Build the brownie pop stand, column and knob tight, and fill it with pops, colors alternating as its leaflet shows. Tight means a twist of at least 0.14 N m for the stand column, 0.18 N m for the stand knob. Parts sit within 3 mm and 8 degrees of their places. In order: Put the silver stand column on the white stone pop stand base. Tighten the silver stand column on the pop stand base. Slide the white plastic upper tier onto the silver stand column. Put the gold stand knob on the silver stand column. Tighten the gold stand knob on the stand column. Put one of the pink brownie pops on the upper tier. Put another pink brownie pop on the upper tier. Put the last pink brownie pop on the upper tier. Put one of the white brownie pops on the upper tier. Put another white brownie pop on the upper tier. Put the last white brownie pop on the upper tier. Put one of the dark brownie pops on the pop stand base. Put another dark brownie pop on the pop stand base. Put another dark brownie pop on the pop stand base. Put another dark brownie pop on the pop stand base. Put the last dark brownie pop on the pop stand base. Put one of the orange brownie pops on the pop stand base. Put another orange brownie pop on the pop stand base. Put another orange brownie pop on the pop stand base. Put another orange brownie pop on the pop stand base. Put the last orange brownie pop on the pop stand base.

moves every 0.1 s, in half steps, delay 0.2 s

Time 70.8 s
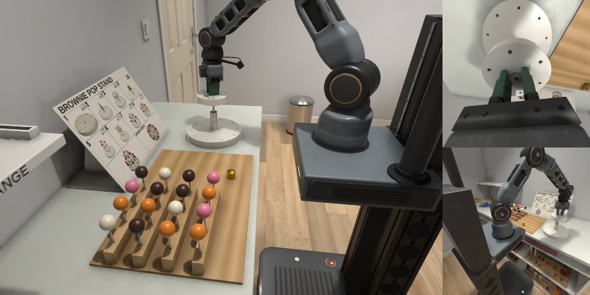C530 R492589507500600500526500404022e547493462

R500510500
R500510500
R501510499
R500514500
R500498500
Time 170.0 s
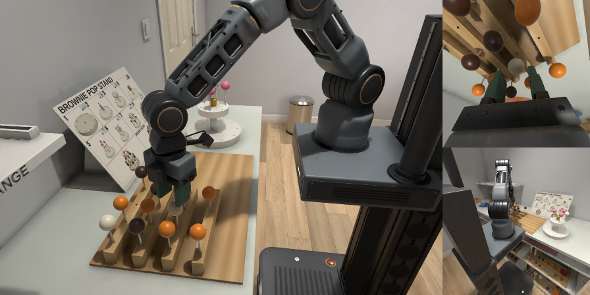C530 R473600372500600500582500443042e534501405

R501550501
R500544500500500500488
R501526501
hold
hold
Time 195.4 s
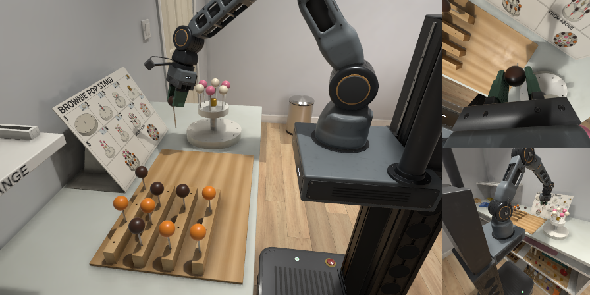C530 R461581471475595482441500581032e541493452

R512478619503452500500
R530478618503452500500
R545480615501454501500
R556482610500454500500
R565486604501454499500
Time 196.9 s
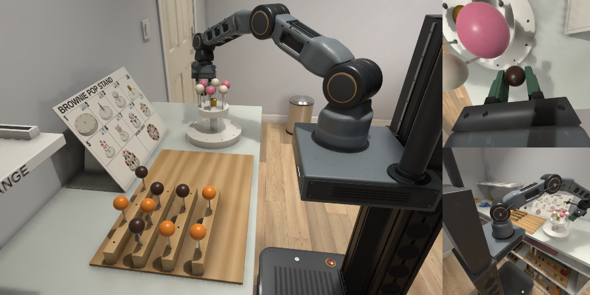C530 R482600531497595469400500508032e536525486

hold
hold
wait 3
R501500499
R507502499499500499500
R510504499
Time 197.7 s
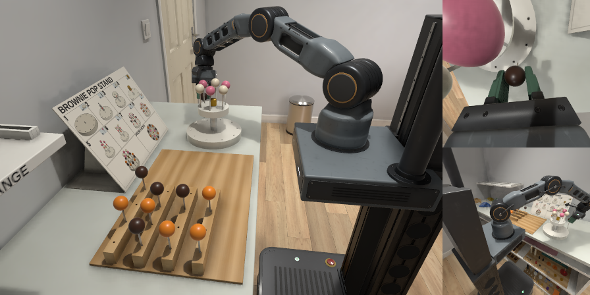C530 R482602531497595469400500509032e536526486

R510506499499500499500
R507504499499500499500
R506504500
R506506500499500499500
R503506500
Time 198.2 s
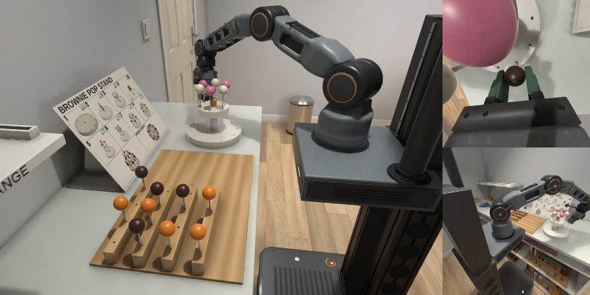C530 R484603530498595468400501509032e536525486

R503508500
R500508500
R500510500
R500512500
R500512500
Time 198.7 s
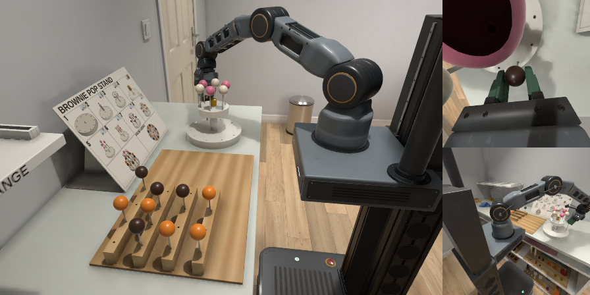C530 R484605530498595468400501509032e536526487

R500512500499500499500
R499512501
R497512500499500499500
R496510501
R499510501
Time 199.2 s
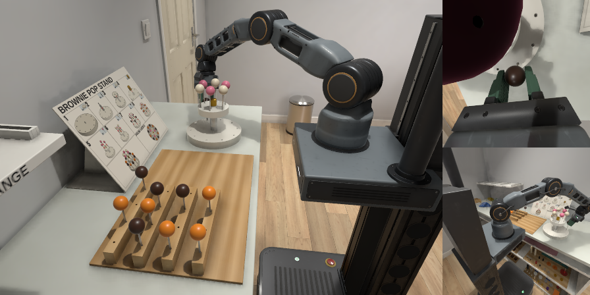C530 R484609530499594467400502509032e536529487

R499510501499500499500
R499506501
hold
hold
R500500500501500501514
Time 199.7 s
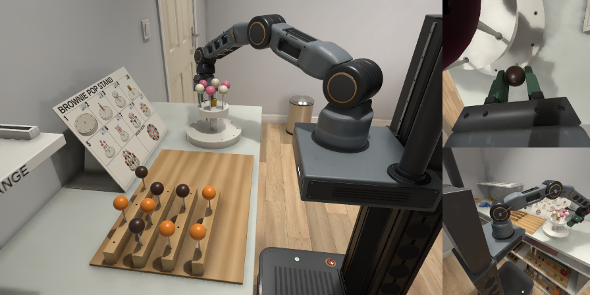C530 R484611531500594466400503509032e535532488

R500500500500500500510
hold
hold
hold
hold
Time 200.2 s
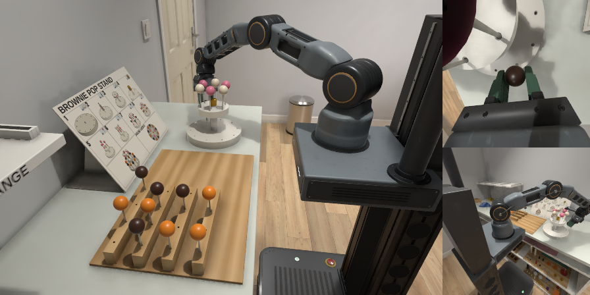C530 R484611531500594466400503509032e535532488

hold
hold
hold
R500492500501500501500
R500482500501500507500
R500470500
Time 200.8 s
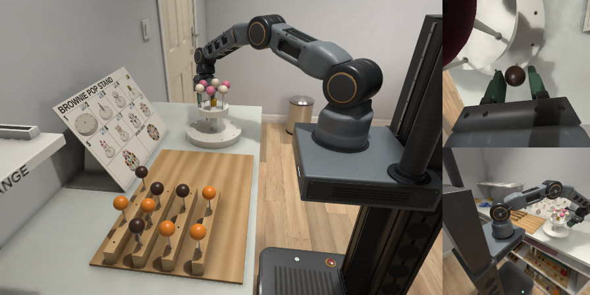C530 R484611530500594466400503509042e535531488

R500458500
R497440500
R500420500
R500398500
R501380499
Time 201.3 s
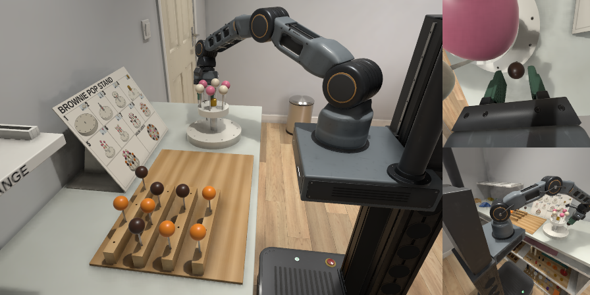C530 R483600530497594467400500509042e537523486

R496374487
R491378467500502500500
R479412435500504500500
R469456402500506500500
R464500382500506500500
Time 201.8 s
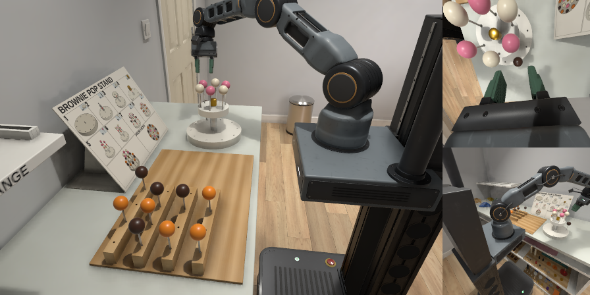C530 R482569526496594467400500510042e540510478

R463524378500508500500
R463538378499508499500
R461540379500508500500
R461540379500506500500
R463538380500506500500
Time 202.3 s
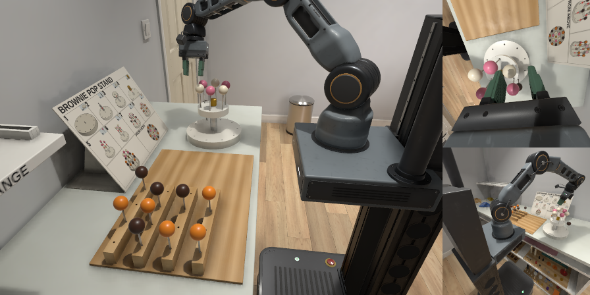C530 R473572496495595468401500516042e540498462

R463538380500508500500
R463538380500508500500
R463538378500508500500
R463538378500508500500
R464540379500508500500
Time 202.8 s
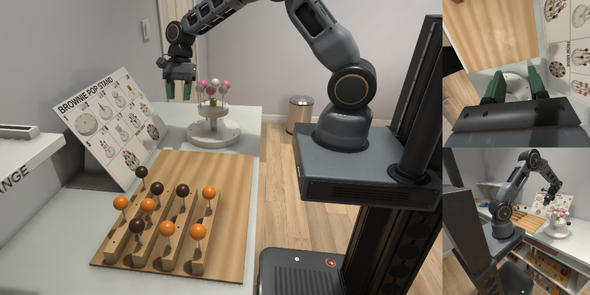C530 R463582464493595469403500523042e536497450

R463540380500508500500
R461538379500506500500
R461538379499506501500
R464536385499508501500
R465536392500508500500
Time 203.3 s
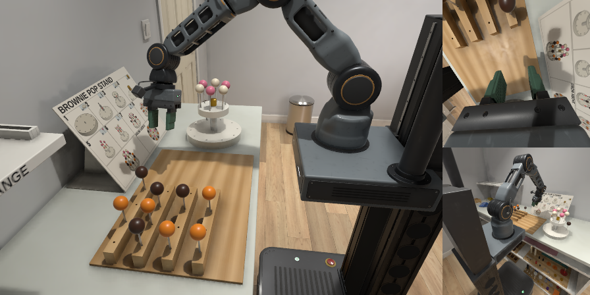C530 R453593433492595470404501529042e528501437

R472526416
R483518445500502500500
R489508472499502501500
R495504486
R497502494
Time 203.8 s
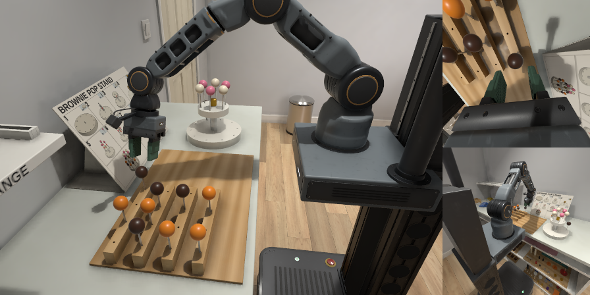C530 R447600411490595471406501533042e523507428

hold
hold
hold
hold
R500520500
R499542499
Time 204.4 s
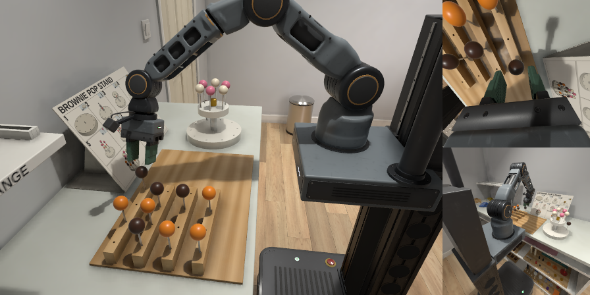C530 R446600410490595471406500534042e523507428

R500552497
R499542499501500501488
R501526501
hold
hold
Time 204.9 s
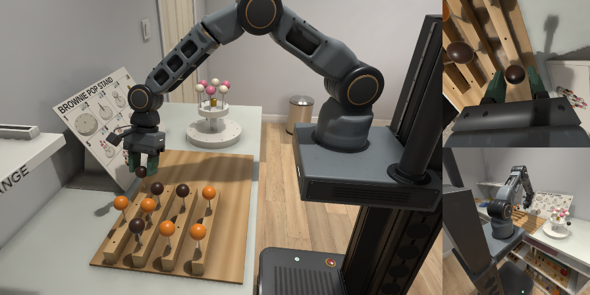C530 R446610409489595471406500534042e519512428

hold
R500500500500500500495
hold
R500498500
R500496500
R500484500
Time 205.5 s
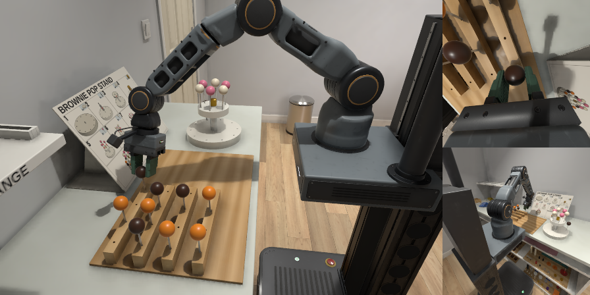C530 R446610409489595471406500534032e519512428

R500470500
R500450500
R504438501
R522434517
R543442539
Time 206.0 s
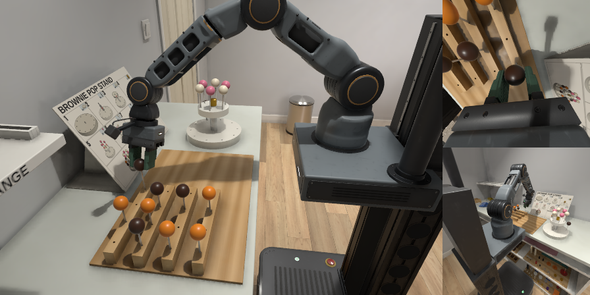C530 R446601409489595471406500534032e523507428

R570464564
R586490578
R593502585
R595504587
R596504585
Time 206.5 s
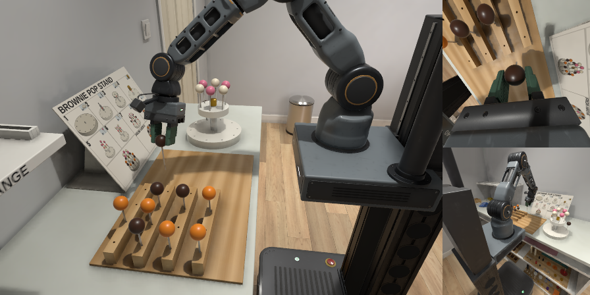C530 R464593425489595471406499534032e537493435

R596506585
R596504585501500499500
R596504588
R596504588
R595506587
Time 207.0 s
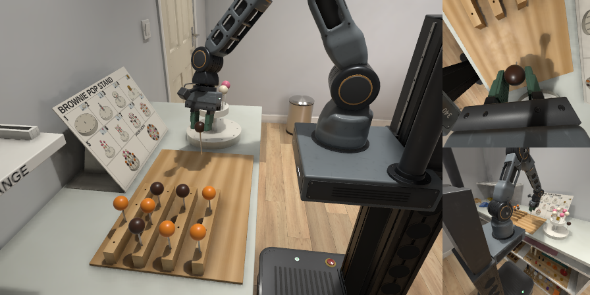C530 R489594447489595471406499534032e551486443

R596504585
R596504588
R593504591
R586504595
R579504602
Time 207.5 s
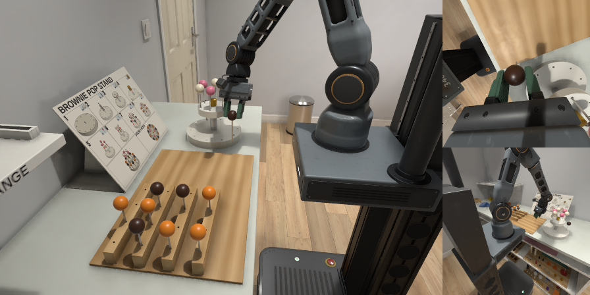C530 R514595470489595470406499534032e562483450

R570504610
R554506617
R537504622503500497500
R517504628
R498504627
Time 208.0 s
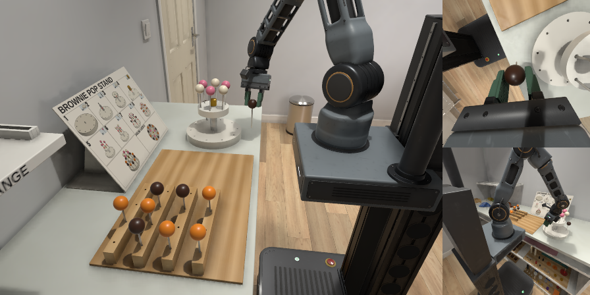C530 R530595498489595470406500534032e565486463

R461506612
R429506591
R406508555
R402512525
R431520506
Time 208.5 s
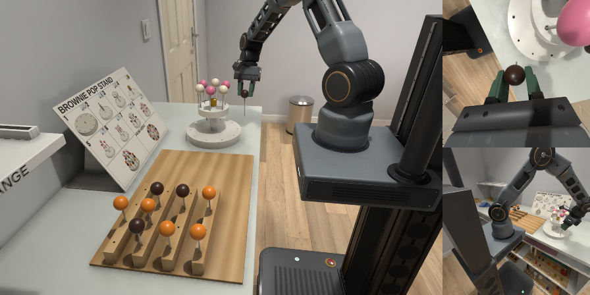C530 R518597523490595471406501534032e557498478

R466526502
R490522501
R496514501
hold
hold
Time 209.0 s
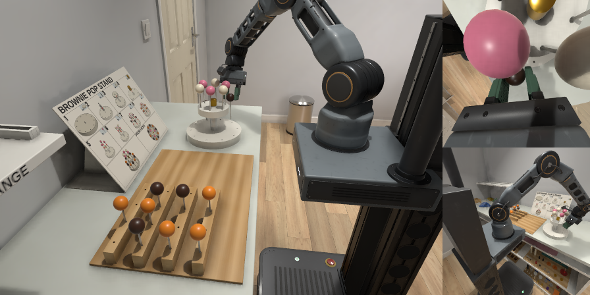C530 R509601524490595471406500534032e552503481

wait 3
R501502499
R506502497
R507504496500500503500
R509504497
R507506499500500503500
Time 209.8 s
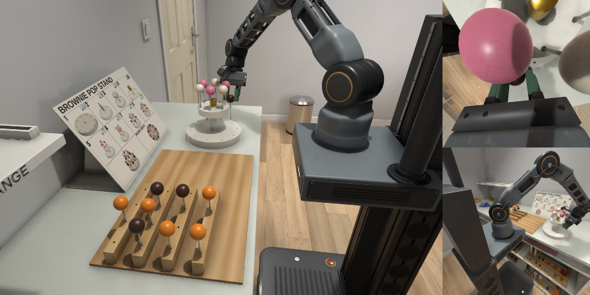C530 R510602523489595471406499534032e552503481

R504506499
R503508497
R501508499
R501508499
R500510500
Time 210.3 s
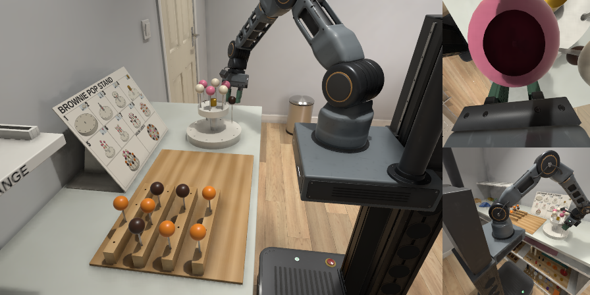C530 R511604523488595471406498534032e553503481

R500512500
R500512500
R500512500
R501512501499500501500
R500510503
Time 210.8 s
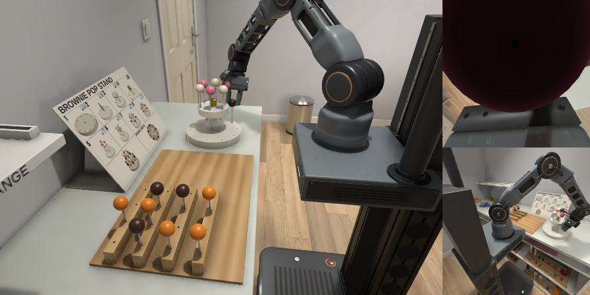C530 R511607523488595471406498534032e552505482

R500510503
R500512503499500499500
R500512503
R500510503499500501500
hold
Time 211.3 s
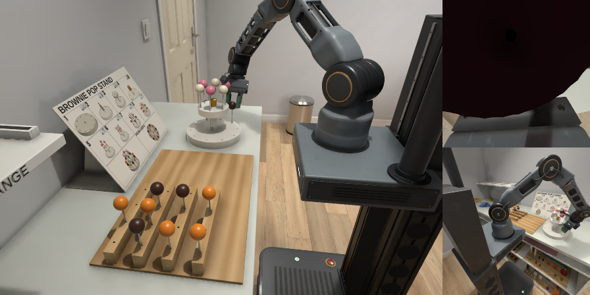C530 R511610523488594469406499534032e551507484

R501502501
hold
hold
R500500500500500500514
R500500500500500500510
hold
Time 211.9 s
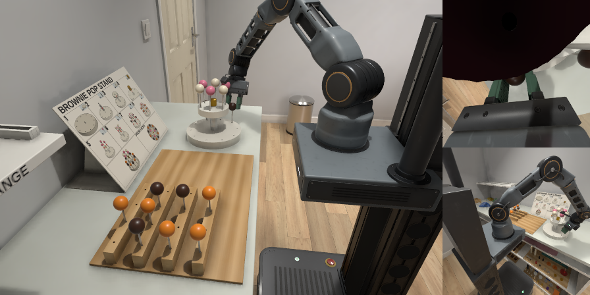C530 R511611523487594469406498534032e551507484

hold
hold
hold
R500496500
R500488500500500497500
R500476500499500496500
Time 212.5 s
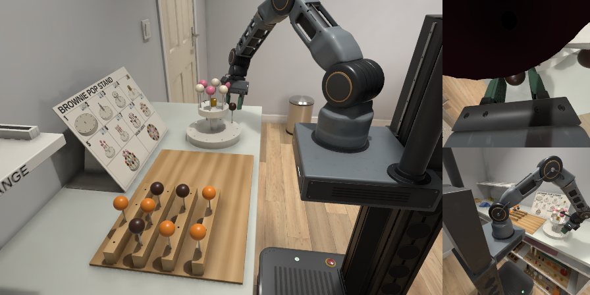C530 R511611523487594469406498534042e551507484

R500464500
R500452500
R500434500
R499412499
R500392500
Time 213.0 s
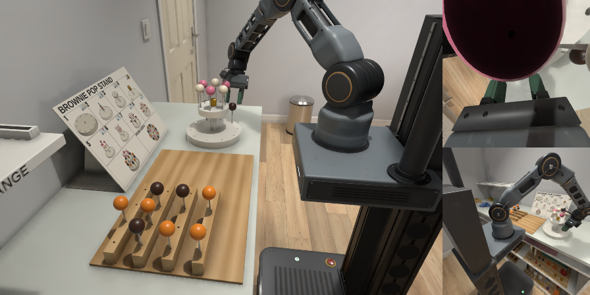C530 R511602523489594469406500534042e553503481

R499380496500502500500
R496376484500508500500
R489388463500518500500
R479424429500536500500
R471464400499554499500
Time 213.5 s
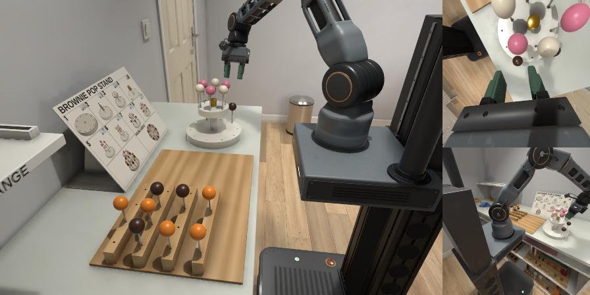C530 R511573521487594470408500538042e560491469

R467500385497562500500
R467522385499564501500
R468534383499564501500
R468534383500564500500
R467534382500564500500
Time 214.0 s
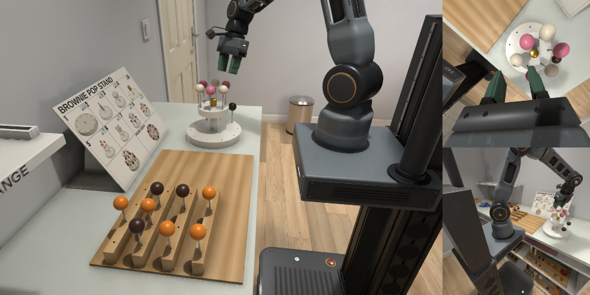C530 R503569495474595480437500578042e568481449

R467534385497562500500
R471532389497560500500
R472530393499558501500
R474528400499554501500
R475526408497550500500
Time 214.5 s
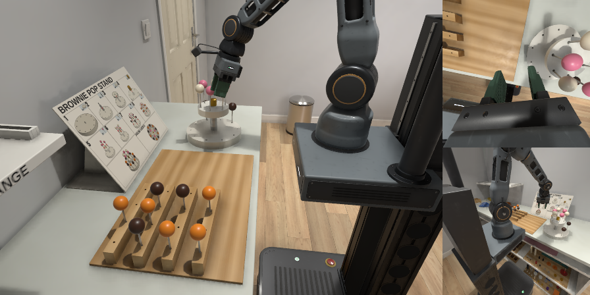C530 R495577465468595496488500599042e572478437

R475526413499548499500
R476526412499546499500
R476526412499546501500
R478526408497550500500
R476528401497556500500
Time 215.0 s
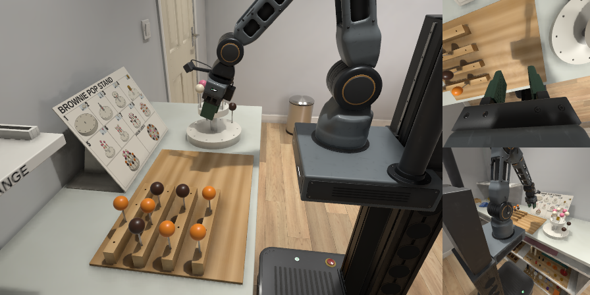C530 R489584442470595511532499595042e565479432

R474532392497560500500
R472534388497562500500
R472534385499564499500
R472534382499566499500
R475532385497562500500
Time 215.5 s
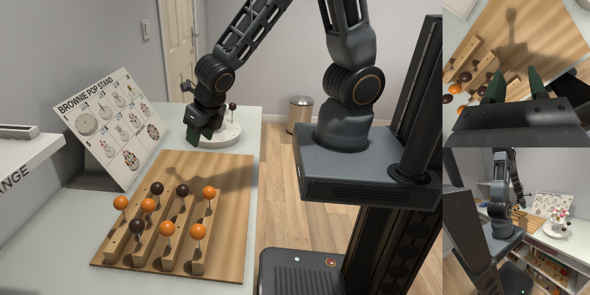C530 R482592415479595524574500567042e549487419

R478530396497556500500
R482524418497546500500
R487516446499530501500
R492508469499518501500
R496504484
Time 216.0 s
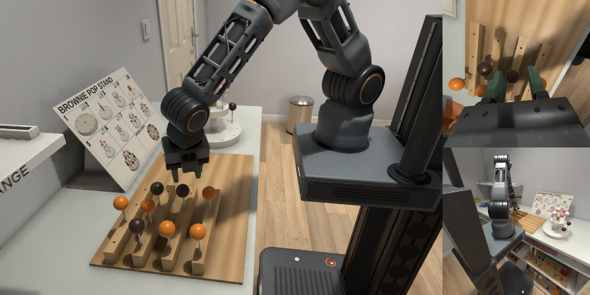C530 R476599389493595530597500524042e537499405

R497502491499504499500
hold
hold
hold
hold
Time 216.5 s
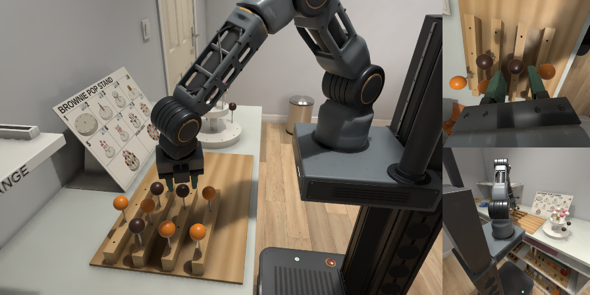C530 R476600386495595530598499518042e536500404

hold
R499520504
R499540504
R499550504
R499542501499500501488
R499526501
hold
